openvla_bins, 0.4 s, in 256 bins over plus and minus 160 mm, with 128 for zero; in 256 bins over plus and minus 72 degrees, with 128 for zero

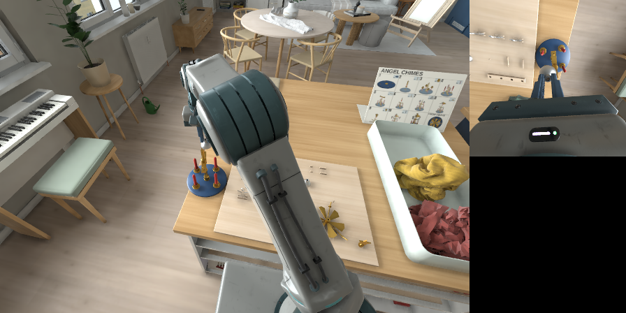R -101 -62 725, 1 67 74, -100 3 -2, 13. Base. Head 10 48. Camera 783, 0 -67 -74

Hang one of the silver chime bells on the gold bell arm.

115 149 152 128 125 126 0 128 128 128 128 128
